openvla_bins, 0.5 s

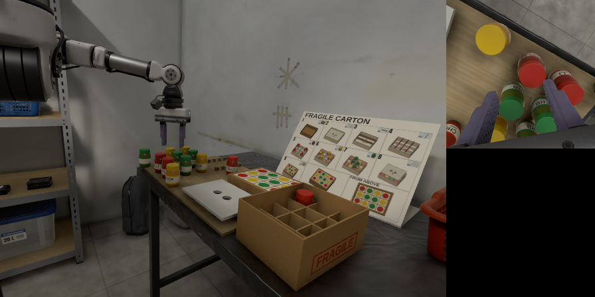R -174 -20 777, -5 97 22, -98 -10 18, 54. Base. Camera 302, 6 -97 -22

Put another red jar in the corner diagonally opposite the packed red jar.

116 147 139 128 128 128 125 128 128 128
